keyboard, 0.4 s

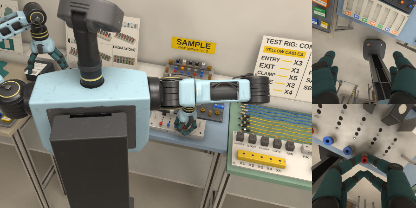R 171 954 914, 0 100 0, 96 0 29, 8, tips 18 -11 131, 19 13 131, -19 6 129, -19 -6 129. L -401 651 942, 0 100 0, 99 0 11, 112, tips 19 66 131, 19 -66 131, -19 -66 131, -19 66 131. Base. Camera 992, 3 66 75, 100 -4 0

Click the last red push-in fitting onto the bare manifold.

R> a1 f3 s1 x8 thumb 0 -1 0 index 0 1 0 middle 0 3 1 ring 0 -3 1
